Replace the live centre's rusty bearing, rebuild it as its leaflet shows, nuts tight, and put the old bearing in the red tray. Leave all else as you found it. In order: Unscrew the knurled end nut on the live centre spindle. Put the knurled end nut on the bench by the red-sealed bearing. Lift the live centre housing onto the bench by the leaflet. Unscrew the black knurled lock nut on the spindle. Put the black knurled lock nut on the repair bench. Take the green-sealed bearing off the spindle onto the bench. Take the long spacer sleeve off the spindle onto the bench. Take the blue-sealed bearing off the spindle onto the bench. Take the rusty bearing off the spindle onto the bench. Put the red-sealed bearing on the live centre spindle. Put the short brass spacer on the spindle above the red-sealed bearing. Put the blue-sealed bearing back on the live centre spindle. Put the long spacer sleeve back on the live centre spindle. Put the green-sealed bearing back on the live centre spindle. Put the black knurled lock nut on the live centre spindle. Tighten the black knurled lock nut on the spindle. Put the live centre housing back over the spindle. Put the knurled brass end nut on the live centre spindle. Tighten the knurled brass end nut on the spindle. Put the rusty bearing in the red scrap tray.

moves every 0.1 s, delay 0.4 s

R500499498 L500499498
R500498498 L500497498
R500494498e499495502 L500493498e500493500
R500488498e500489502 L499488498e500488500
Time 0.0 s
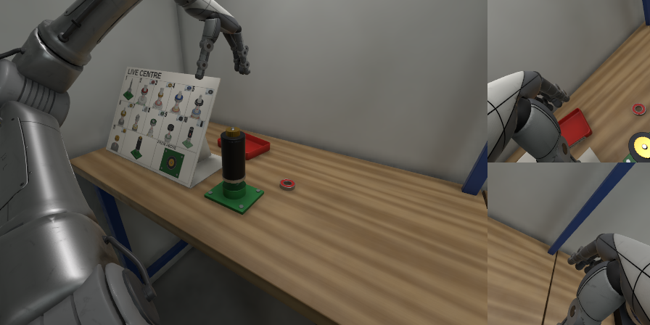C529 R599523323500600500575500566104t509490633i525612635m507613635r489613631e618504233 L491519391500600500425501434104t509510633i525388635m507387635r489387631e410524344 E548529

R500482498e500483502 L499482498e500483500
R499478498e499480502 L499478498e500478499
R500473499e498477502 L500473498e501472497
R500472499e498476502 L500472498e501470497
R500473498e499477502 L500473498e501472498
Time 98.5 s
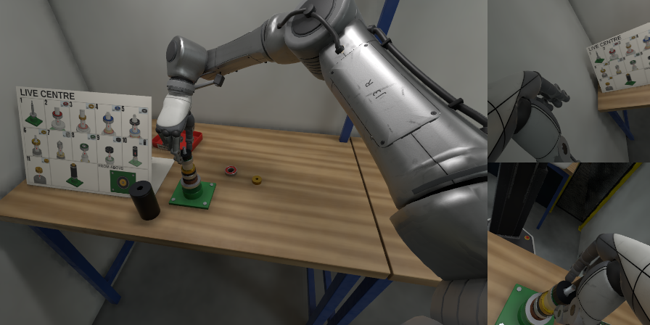C541 R463597368501600500443501418025t514522634i516579636m507547574r489544566e540521348 L345514278500600501534500406104t509510633i525388635m507387635r489387631e359519186 E480541

R501499499500554502500m500500502
R501499498501554501500
R501498498501554501500
R500497498501551501500
R501498500501539501500e466467475
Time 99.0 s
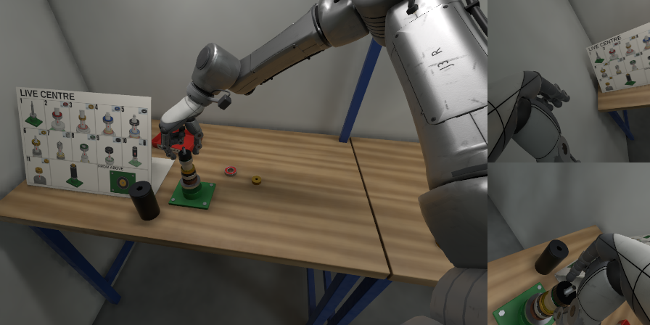C541 R462598368500600499400500490025t514522634i516580636m507546579r489543571e556506344 L344514278500600500534500406104t509510633i525388635m507387635r489387631e358520187 E480541

R503499501502528500500e474481483
R505501501501524499500e479488488
R504500500501523499500e479491489
R502499499501527499500e477493490
R500499499501538499500e472497491
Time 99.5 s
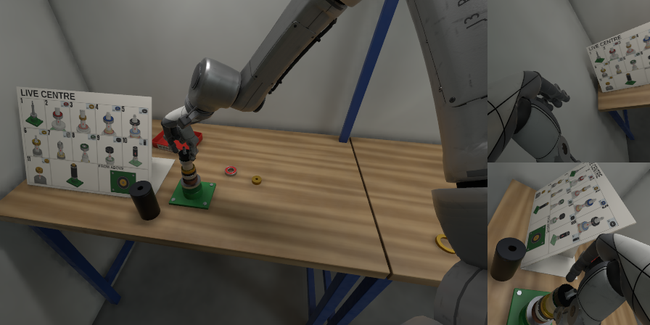C541 R462597369498600499422499562025t514522634i516580636m507546580r489543571e545487332 L344514279500600500534500406104t509510633i525388635m507387635r489387631e359519187 E480541

R500499499501549499500e470505497
R501501498501554499500e474517507
R503501498500554498500e476527515
R503501499500554498500
R502501498500554498500
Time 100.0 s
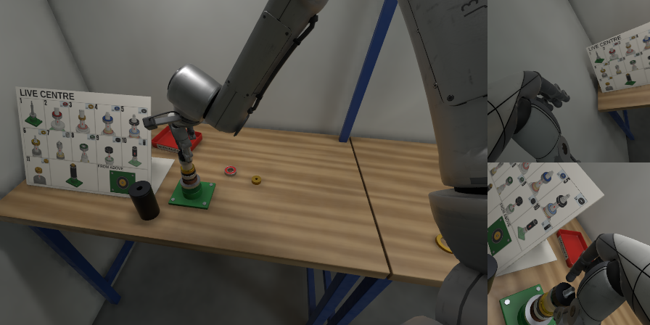C541 R462596370498600500471500596025t514522634i516580636m507546580r489543571e534485328 L344514279500600500534500406104t509510633i525388635m507387635r489387631e359519187 E480541

R500500497500554498500
R500499497500554498500
R501499498500554498500e460524494
R502499499500554499500e463526495
R502499499500555499500
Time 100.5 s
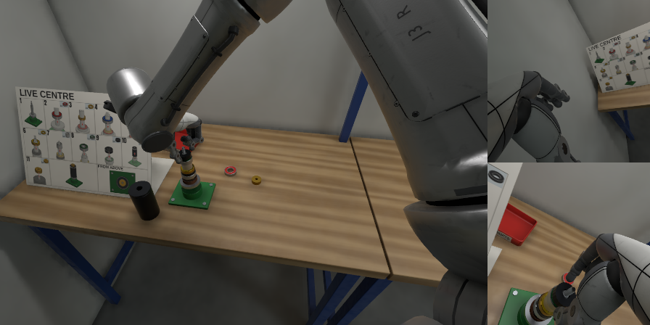C541 R463597370499600500562501579025t514522634i516580636m507546580r489543571e519494329 L345514279500600500534500406104t509510633i525388635m507387635r489387631e359519187 E480541

R501499499499546499500
R500500499499526500500e486520503
R501500499499509500500
hold
hold
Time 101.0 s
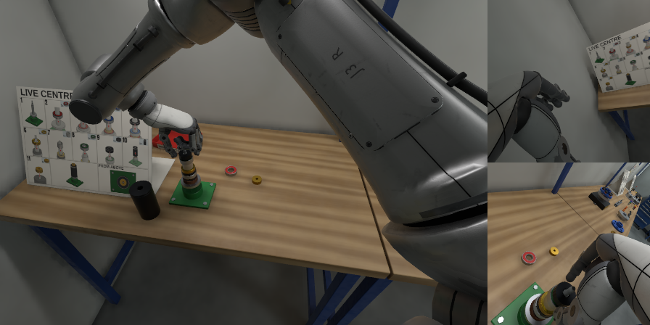C541 R464597369500600500600500498025t514522634i516580636m507546580r489543571e505506329 L345514279500600500534500406104t509510633i525388635m507387635r489387631e359519187 E480541

Rt500503500i500496500
Rt501506500i500493500
Rt501509500
Rt501504500i500493499
Rt500499500i500496499
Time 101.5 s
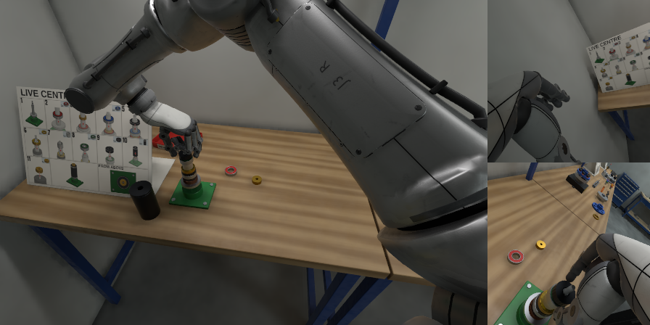C541 R463597369500600500599500490024t514522634i516579636m507546580r489543571e503507329 L345514279500600501534501406104t509510633i525388635m507387635r489387631e359519187 E480541

Rt500506499i501490498m500501499r500500499
Rt501513497i502484496m500500497r500500497
Rt501515496m500500496
R501499499501497500500t501515496i502484496r500500497
R501499499501490500500t501515497m500500497r500500497
R502499499500481500500t501514497m500500497r500500497
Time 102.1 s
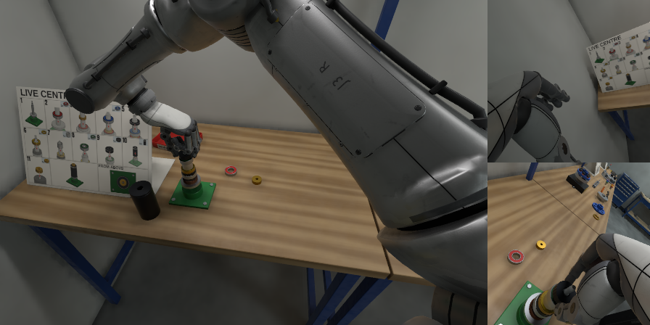C541 R463597369500600499600500490016t515528634i516573636m507547578r489543570e503507329 L345514279500600501534500406104t509510633i525388635m507387635r489387631e359519187 E480541

R502499499500471500500t501514497m500500497r500500497
R502499499500462500500t501514496m500500497r500501497e511481495
R502499499500454500500t501515496i503483495m500500497r500501497
R502499499500449500500t501517495i503481494m500500497
R502499500500446501500t501517496m500501497r500501498e531478502
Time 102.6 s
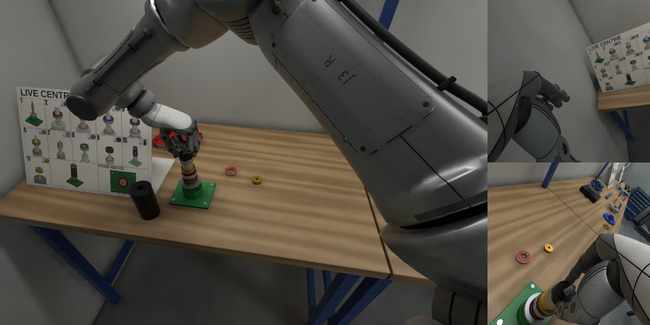C541 R463597369501600500599499515015t515528634i516573636m507547573r489543565e506503328 L345514279500600500534500406104t509510633i525388635m507387635r489387631e359519187 E480541

R502499500500446501500t501517495i503482495
R501499499500446501500t501517495m500501499r500501499
R501500499500446501500t501518495m500501499r500502499e553499519
R501500499500446502500t501517496e561510526
R502499499499446502500t501517496
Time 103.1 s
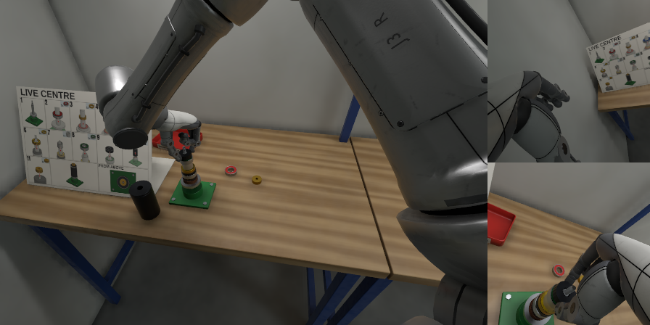C541 R463597370501600500550499587016t515528634i516572635m507548568r489545561e519492328 L345514279500600501534500406104t509510633i525388635m507387635r489387631e359519187 E480541

R502499499499446502500t501517496e563524523
R501500499499446501500t501517496
R501500500499446501500t501516496
R501500499499448502500t500516496e511495497
R501500499499452502500t501517495
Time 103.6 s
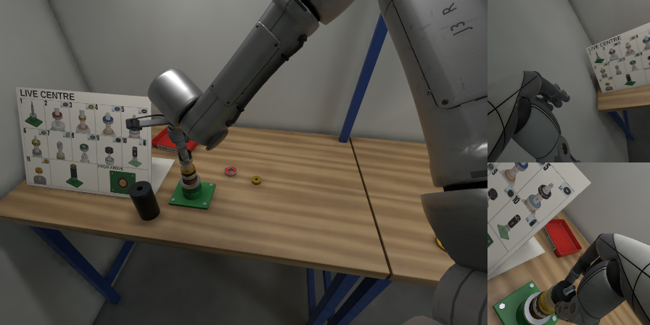C541 R462597369501600501457500590016t515529634i516573636m507549568r489547560e547495338 L345514279500600501534500406104t509510633i525388635m507387635r489387631e359520187 E480541

R501499500499456502500t500517496e465478485
R500498500499459502500t500516496e470495495
R501499500499459500500t501517496e481512507
R503500499499458499500t501519495i503484495e488524515
R503500499499453500500t501519495e491537522
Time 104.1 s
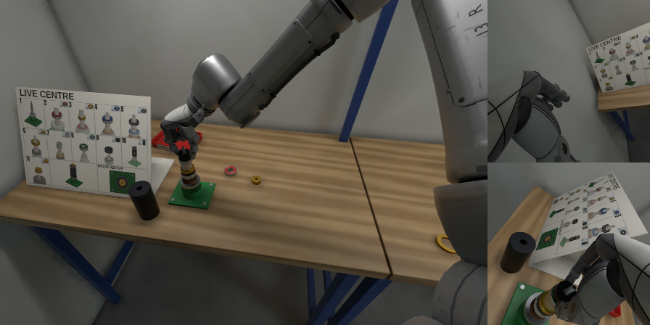C541 R462597369500600501403499524016t515528634i516572636m507549567r489547560e550491335 L344514278500600501534500406104t509510633i525388635m507387635r489387631e358520187 E480541

R502500499499449500500t501519495i502484495e491550526
R502499499499447500500t501518495e486558526
R502499500499447499500t501518495e475559521
R502499500499447499500t501519495e462555514
R501500500499447499500t501518495i503483495
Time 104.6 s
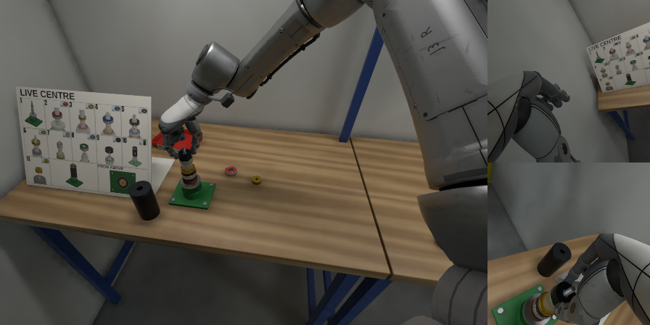C541 R462597368499600501416500445017t515527634i517571635m507549567r489547560e544504342 L345514278500600501534500406104t509510633i525388635m507387635r489387631e359520186 E480541

R501500500500447499500t501517495
R501498499500451499500t500517495
R501496499500469499500t501517496
R502494499t500517496
Rt500517495
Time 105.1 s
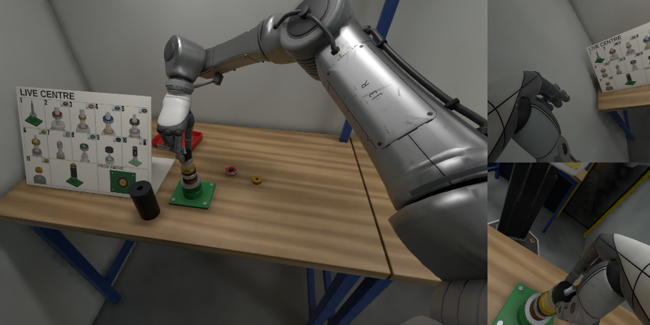C541 R463597368499600500496500400016t515529634i516572635m507549567r489547560e528525347 L345514278500600501534500406104t509510633i525388635m507387635r489387631e359520186 E480541

Rt500517495
Rt501517495
Rt501517495
R501496499t501517495
R501488499t500517495
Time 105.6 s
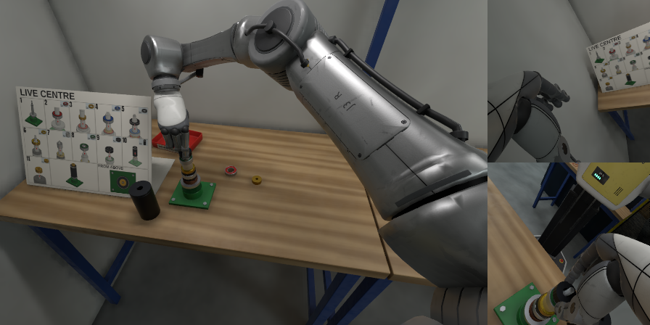C541 R464596368500600500524500403016t515528634i516572635m507549567r489547560e520527345 L345514278500600500534500406104t509510633i525388635m507387635r489387631e359519186 E480541

R501480499t500517496
R504473499500504500500t500517496
R509474500500512500500t500517496
R520485504500527500500t500518495
R530498508500540501500t500518495e555486510
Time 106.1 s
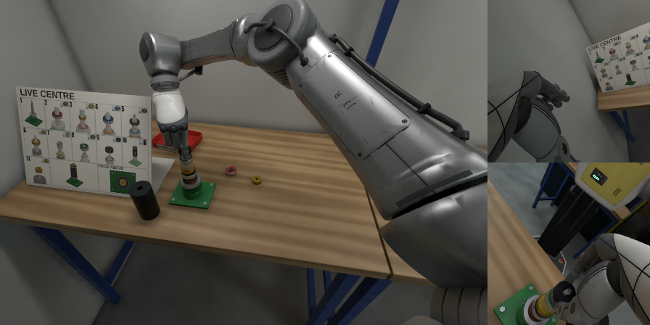C541 R463592368500600500523500403016t515528634i517572636m507549567r489547560e520525344 L345514278500600500534500406104t509510633i525388635m507387635r489387631e359519186 E480541

R535509510499548501500t500518495e566487508
R534515509499550501500t500517495
R530521508500550501500t500517495
R527524507500550501500t500517495
R527526507500550501500t500517495e561503494
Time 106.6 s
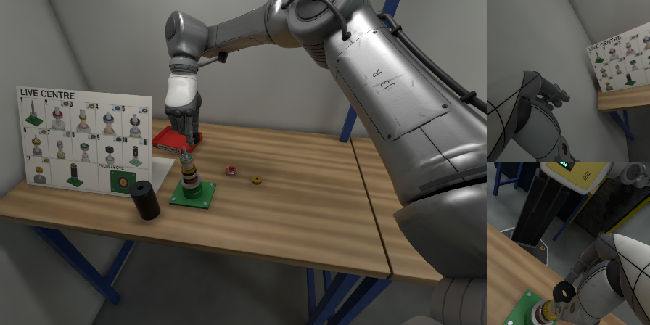C541 R473587371501600500472500404016t515528634i517572635m507549567r489547560e542516347 L345514279500600501534500406104t509510633i525388635m507387635r489387631e359519186 E480541

R528526507500550501500t500517495e557503491
R530527507501550501500t500517496e549499488
R530526507501550501500t500517496e537493487
R529527506501550501500t500517496e525489487
R527526506501549501500t501518495e510485490
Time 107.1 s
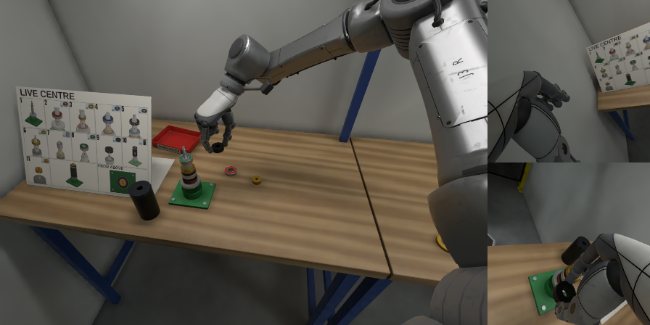C541 R486599376501600499408501461016t515528634i517572635m507549567r489547560e573514345 L344514278500600501534500406104t509510633i525388635m507387635r489387631e359519187 E480541

R525525506501544501500t501518495
R521521506501540501500t501518495e494491498
R522522506501540500500t501517495e499502501
R527526506501544498500t501517495e509518505
R527530505501542498500t501517495e513535510
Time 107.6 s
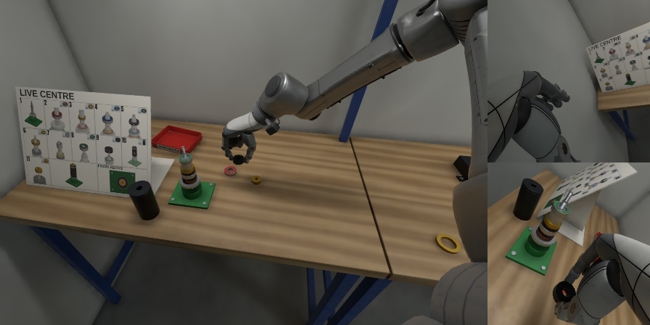C541 R499613380499600499410500544016t515528634i517572635m507549567r489547560e584508340 L344514279500600500534500406104t509510633i525388635m507387635r489387631e358519187 E480541

R522533503501532498500t501517495e512543512
R514531502501520499500t501517495e508541511
R507524500t501517496e503532508
R502514499t501517496e500519505
R501505498t501517496e500509502
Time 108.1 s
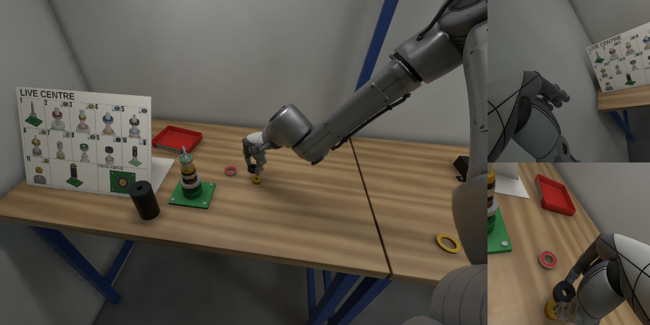C541 R510626384499600500458500591016t515528634i517572635m507549567r489547560e588519342 L344514279500600501534500406104t509510633i525388635m507387635r489387631e358519187 E480541

Rt501518495
Rt501518495
R501500499500501500500t501518495
Rt501518495
Rt501518495
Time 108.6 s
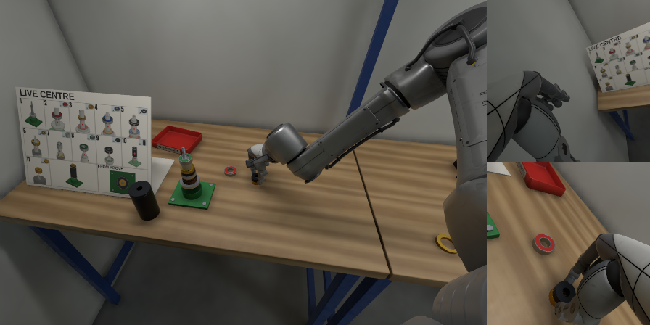C541 R512633384500600501466499594016t515528634i517572635m507549567r489547560e590527344 L344514279500600501534501406104t509510633i525388635m507387635r489387631e358520187 E480541

Rt500510498i501490498
R501499500t500501500i500499500e502502500
Rt500499500i500501500e503506500
hold
R501499499t500500499i500501500e504506500
Rt500499500e505507500
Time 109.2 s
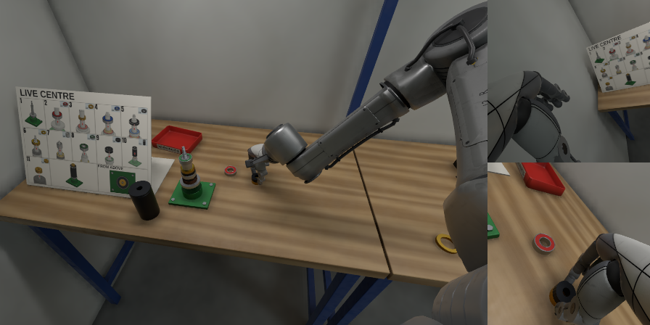C541 R512633384500600501466499594017t515527634i516572636m507549567r489547560e590528344 L344514279500600501534500406104t509510633i525388635m507387635r489387631e359519187 E480541

R501497499t499496500i500504500e506507499
R500495499t499493500i500510499m500499505r500498505e504504499
R501491498t499491500i500511500m500499506r500497507e504499498
R501484498t499494500i500507500m500500506r500497507
R497476497499500501500m500500507r500499506
